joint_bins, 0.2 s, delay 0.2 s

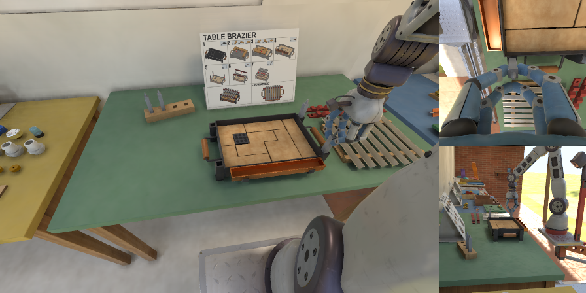R joints 33 6 131 -1 43 -32, 608 -207 134, 0 -2 -100, 100 0 0, 9, tips 18 -12 145, 18 13 146, -18 3 146, -18 -6 145. Torso joints 355. Base. Camera 308 179 503, 65 -9 -76, -14 -99 0

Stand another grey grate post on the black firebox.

128 130 129 128 125 128 0 128 128 128 128 128 128 128 128 128 128 128 128 128 128 128 128
